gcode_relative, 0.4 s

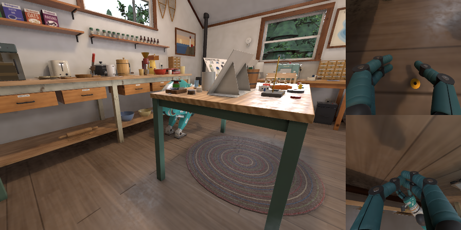R 538 80 169, -20 50 -84, -82 -56 -13, 0, tips 0 -4 144, 12 3 146, -12 3 146. L 428 322 77, 71 9 -70, -2 -99 -15, 46, tips 0 32 146, 12 -31 147, -12 -31 147. Base. Camera -1516 -1336 936, 71 64 -29, 67 -74 -2

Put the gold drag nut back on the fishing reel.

T2 G91 G1 X-5.5 Y9.8 Z-17.0 A-0.4 B17.0 C5.2 S47.1
